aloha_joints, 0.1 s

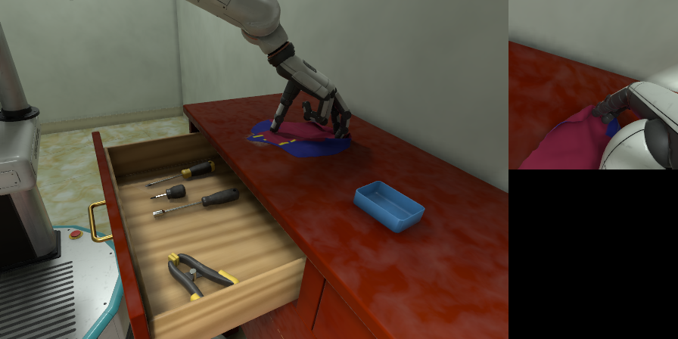R joints -79 51 62 -36 40 30, 258 808 779, 1 2 -100, 57 82 2, 136, tips 21 -17 175, 34 149 177, 9 150 178, -14 57 94, -30 56 85. Torso joints 380. Camera 851 318 1111, -74 42 -52, 47 88 5
[-1.370, 0.892, 1.075, -0.620, 0.689, 0.526, 1.00, 0.021, -0.017, 0.175, 0.034, 0.149, 0.177, 0.009, 0.150, 0.178, -0.014, 0.057, 0.094, -0.030, 0.056, 0.085, 0.380]

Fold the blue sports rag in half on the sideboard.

[-1.369, 0.896, 1.068, -0.613, 0.698, 0.516, 1.00, 0.021, -0.016, 0.175, 0.034, 0.149, 0.177, 0.009, 0.147, 0.178, -0.014, 0.057, 0.093, -0.030, 0.056, 0.085, 0.380]
